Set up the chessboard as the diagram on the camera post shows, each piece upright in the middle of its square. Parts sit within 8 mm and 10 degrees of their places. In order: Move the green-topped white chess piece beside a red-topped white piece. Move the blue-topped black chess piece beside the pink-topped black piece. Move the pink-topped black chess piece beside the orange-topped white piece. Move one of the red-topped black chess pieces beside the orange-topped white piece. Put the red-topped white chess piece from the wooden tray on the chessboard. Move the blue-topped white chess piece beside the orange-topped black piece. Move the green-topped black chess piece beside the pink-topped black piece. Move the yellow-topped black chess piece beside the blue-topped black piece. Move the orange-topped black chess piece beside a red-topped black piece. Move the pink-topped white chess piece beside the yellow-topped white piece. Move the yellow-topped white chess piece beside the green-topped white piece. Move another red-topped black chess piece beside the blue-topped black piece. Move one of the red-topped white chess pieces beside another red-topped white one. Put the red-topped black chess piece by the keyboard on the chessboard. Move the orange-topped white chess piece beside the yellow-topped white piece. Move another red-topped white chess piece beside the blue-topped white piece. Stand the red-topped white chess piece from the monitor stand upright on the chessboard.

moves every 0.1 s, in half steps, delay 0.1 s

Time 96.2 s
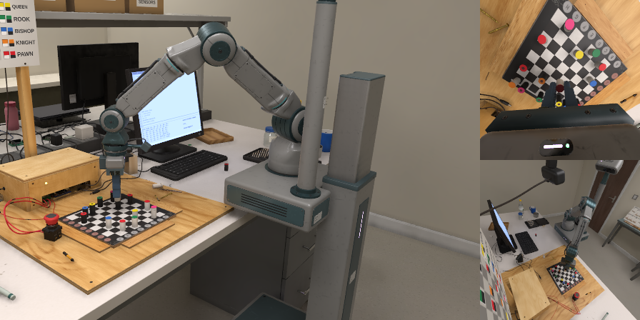C519 R421636556500600500520500402015e489520560

R558504543
R545512533
R524512519
hold
hold
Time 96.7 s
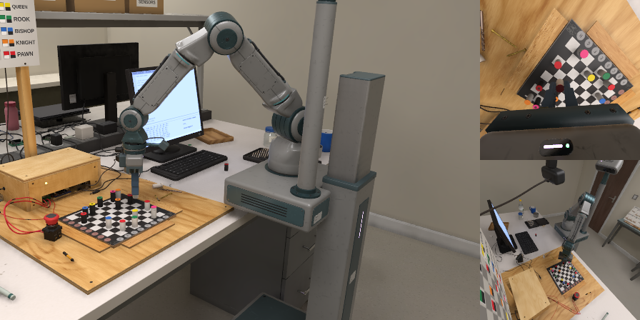C519 R431637563500600500519500402015e492515563

hold
hold
R500520500
R500542500
R500550500
R500540500
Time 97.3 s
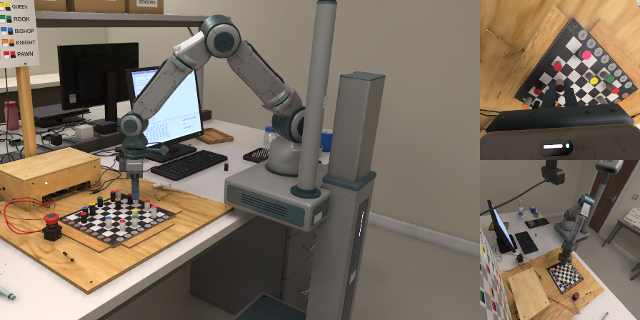C519 R431645563500600500519500402015e489519563

R500528500
R500518500
hold
hold
R500502500500500500510
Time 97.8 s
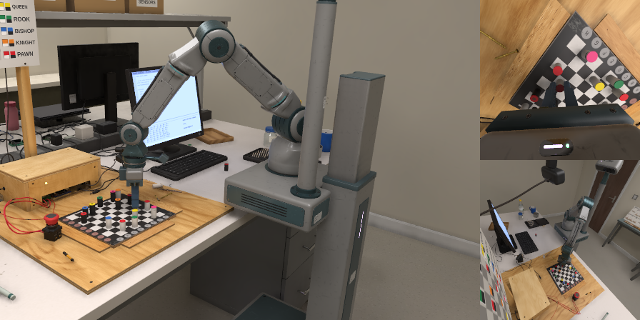C519 R431648563500600500519500402015e487521563

R500502500500500500508
hold
hold
R502494500
R500476500e515488494
R500454504
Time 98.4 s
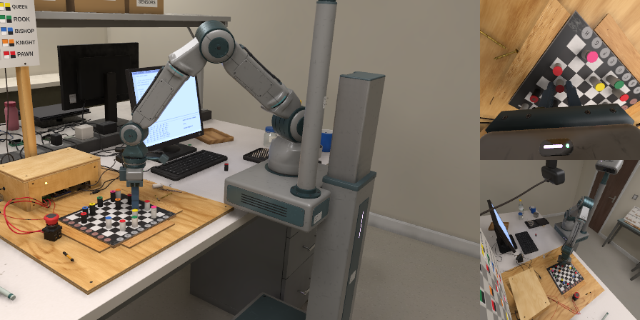C519 R431647563500600500519500402023e488520562

R499442524
R498444552
R499452582
R503462603
R507474619
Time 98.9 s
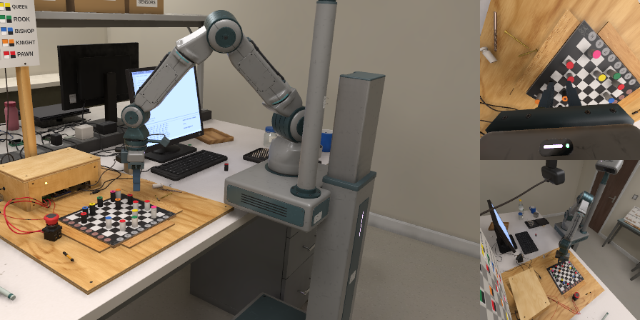C519 R430635575500600500519500402023e492512571

R512486626
R520494629
R528498626502500500500e500490556
R534498625e502490555
R541498619e504490557
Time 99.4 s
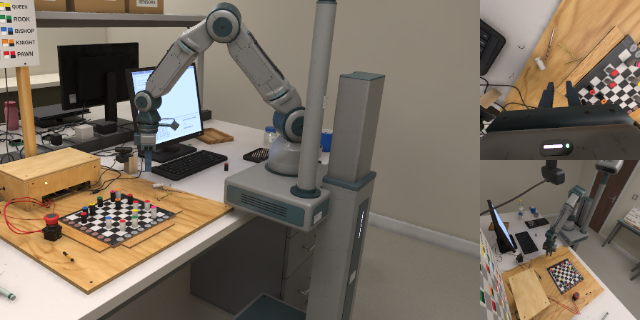C519 R435632606500600500519500402023e492509587

R547498618
R554500613
R558500607
R563500604
R569500600
